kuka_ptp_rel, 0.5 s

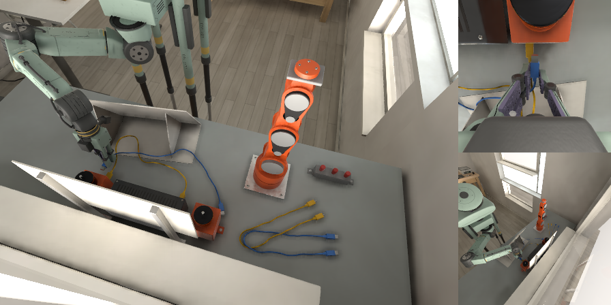R joints 56 106 -83 121 102 -83 67, 657 56 89, 12 3 -99, -1 -100 -3, 15. Torso joints 615. Base. Camera 952 566 860, -50 -12 -86, -28 96 3

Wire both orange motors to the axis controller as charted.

PTP_REL {A1 1.24, A2 -2.93, A3 -3.69, A4 -1.45, A5 -2.20, A6 -0.63, A7 -4.76}
GRIP(0.0)
